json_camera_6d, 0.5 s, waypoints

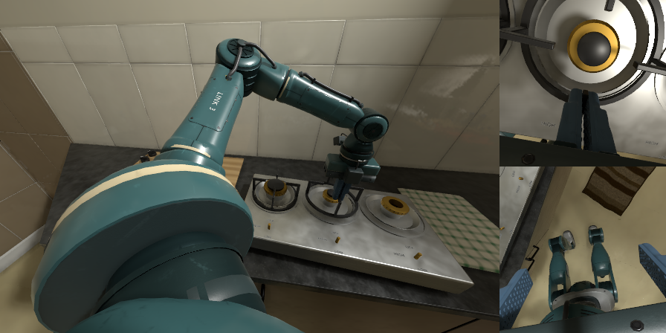R 377 10 11, 0 83 56, 50 49 -72, 110. L 255 82 479, 0 83 56, 97 13 -20, 4. Base. Head 60 34. Camera 494, 0 -83 -56
{"right": {"position": [0.377, 0.010, 0.011], "rotation": [0.868, -0.280, 0.409, 0.496, 0.490, -0.717], "gripper": 0.110}, "left": {"position": [0.255, 0.082, 0.479], "rotation": [0.235, -0.542, 0.807, 0.972, 0.130, -0.196], "gripper": 0.004}, "base": [0.000, 0.000, 0.000], "head": [1.051, 0.599]}

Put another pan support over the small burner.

{"right": {"position": [0.377, 0.010, 0.011], "rotation": [0.868, -0.280, 0.409, 0.496, 0.490, -0.717], "gripper": 0.110}, "left": {"position": [0.254, 0.092, 0.485], "rotation": [0.235, -0.546, 0.804, 0.972, 0.129, -0.196], "gripper": 0.000}, "base": [0.000, 0.000, 0.000], "head": [1.050, 0.599]}
